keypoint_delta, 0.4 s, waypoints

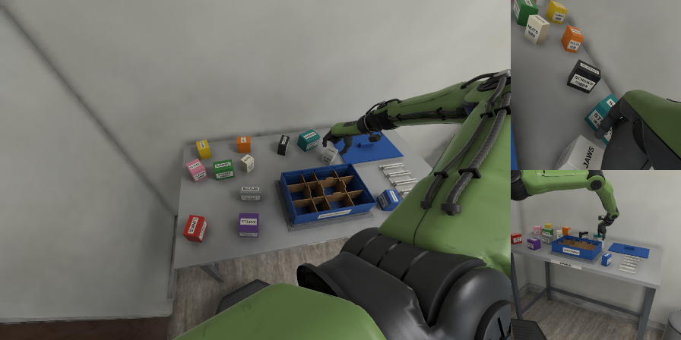R 314 529 522, 0 100 0, -78 0 63, 36, tips 15 12 124, 15 81 125, 6 44 75, -10 40 66. Base. Head -25 52. Camera 606, 0 79 61, 100 0 0

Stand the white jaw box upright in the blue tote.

R500515501497499502504499496t500500500i499500500m501500499r500500500 B500500500
